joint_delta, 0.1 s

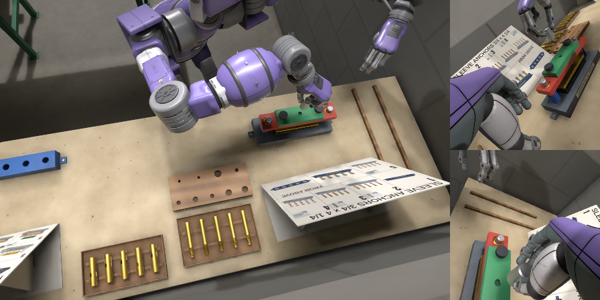R joints 146 16 -83 96 -90 72 -139, 493 105 216, 0 -1 -100, 72 69 -1, 18, tips 15 31 124, 24 63 125, 6 64 125, -10 43 56. L joints 137 82 -83 85 131 -79 -51, 487 380 184, 12 -20 -97, -51 82 -24, 42, tips 15 -18 125, 23 -75 126, 6 -75 125, -10 -40 66. Torso joints 323. Base. Camera 657 -340 920, -23 21 -95, 56 82 4

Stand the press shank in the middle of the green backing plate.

R489490494500489489501485t501511497i499495499m500493498r500499500 L500500500500501500500501t500500500i500500500m501499501r500500500 B500500500
